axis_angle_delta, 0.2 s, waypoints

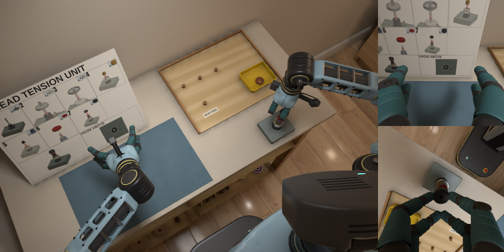R 389 -278 122, 0 0 -100, -51 86 0, 22, tips 19 -18 130, 19 19 131, -19 6 127, -19 -6 127. L 530 222 151, 82 1 -57, 0 -100 0, 112, tips 19 66 131, 19 -66 131, -19 -66 131, -19 66 131. Base. Camera 109 214 1062, 36 -21 -91, -50 -86 0

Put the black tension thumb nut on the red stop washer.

right position: -0.1 0.2 -0.2; rotation: 0.94 0.31 0.13 0.2; gripper: 0.7; thumb: 0.0 1.4 -0.5; index: 0.0 -2.3 -0.9; middle: 0.0 -0.8 -0.4; ring: 0.0 0.9 -0.4
left position: 0.0 0.0 0.0
